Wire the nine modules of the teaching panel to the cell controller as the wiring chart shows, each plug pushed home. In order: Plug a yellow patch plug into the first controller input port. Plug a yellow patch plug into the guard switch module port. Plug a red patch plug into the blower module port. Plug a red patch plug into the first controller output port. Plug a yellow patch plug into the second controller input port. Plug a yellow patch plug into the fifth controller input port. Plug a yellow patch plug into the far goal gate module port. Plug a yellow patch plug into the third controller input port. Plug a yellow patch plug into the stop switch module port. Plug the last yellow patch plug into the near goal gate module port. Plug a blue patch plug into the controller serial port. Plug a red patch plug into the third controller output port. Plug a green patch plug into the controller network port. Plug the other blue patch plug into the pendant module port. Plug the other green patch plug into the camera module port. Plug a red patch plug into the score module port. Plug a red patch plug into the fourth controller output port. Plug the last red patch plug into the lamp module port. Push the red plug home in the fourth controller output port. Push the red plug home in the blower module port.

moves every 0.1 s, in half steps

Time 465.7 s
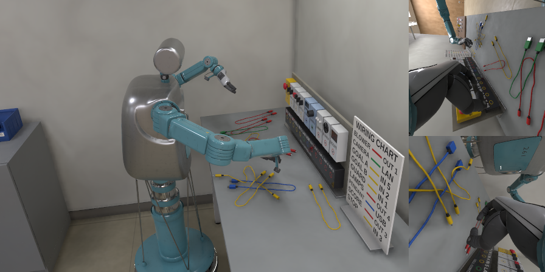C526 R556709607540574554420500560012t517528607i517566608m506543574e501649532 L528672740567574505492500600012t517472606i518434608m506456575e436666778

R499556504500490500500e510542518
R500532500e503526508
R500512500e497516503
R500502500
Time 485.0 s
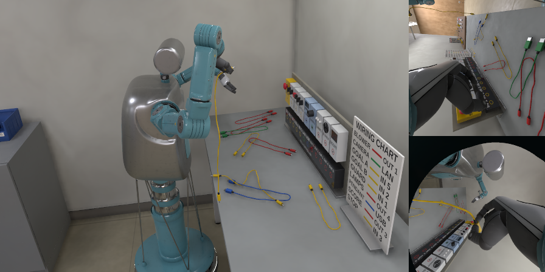C526 R514590563560575529456500590001t518535606i520556608m507545562e481619522 L528672740567574505492500600012t517472606i518434608m506456575e436666778

hold
hold
hold
hold
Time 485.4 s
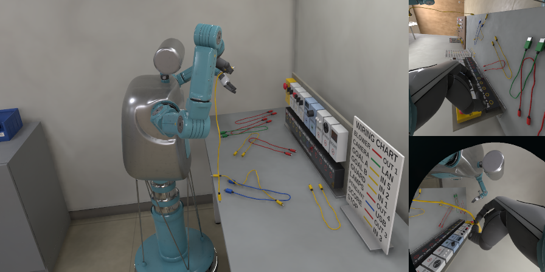C526 R514590563560575529456500590001t518535606i520556608m507545562e481619522 L528672740567574505492500600012t517472606i518434608m506456575e436666778

hold
hold
hold
hold
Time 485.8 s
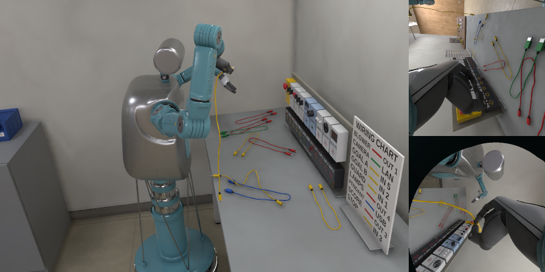C526 R514590563560575529456500590001t518535606i520556608m507545562e481619522 L528672740567574505492500600012t517472606i518434608m506456575e436666778

hold
hold
hold
hold
